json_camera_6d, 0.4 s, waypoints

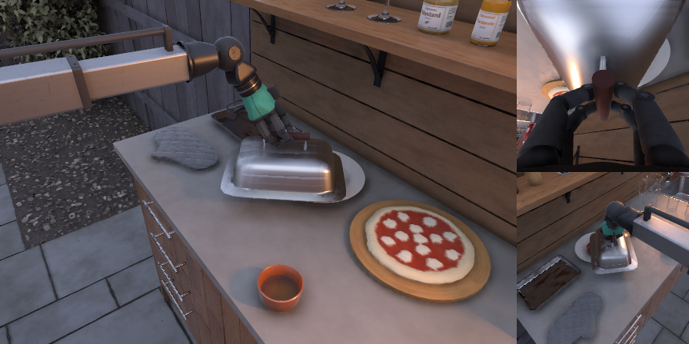R 63 -84 927, 53 71 47, 7 -59 81, 0, tips 19 -5 144, 18 4 143, -18 16 147, -18 -15 146. Camera 656, 0 -81 -59
{"arm": {"position": [0.063, -0.084, 0.927], "rotation": [-0.848, 0.390, 0.359, 0.071, -0.587, 0.806], "gripper": 0.000, "thumb": [0.019, -0.005, 0.144], "index": [0.018, 0.004, 0.143], "middle": [-0.018, 0.016, 0.147], "ring": [-0.018, -0.015, 0.146]}}

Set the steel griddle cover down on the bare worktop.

{"arm": {"position": [-0.006, -0.060, 0.894], "rotation": [-0.732, 0.173, 0.658, 0.506, -0.509, 0.696], "gripper": 0.000, "thumb": [0.019, 0.013, 0.133], "index": [0.018, -0.021, 0.127], "middle": [-0.018, -0.023, 0.123], "ring": [-0.018, 0.020, 0.126]}}
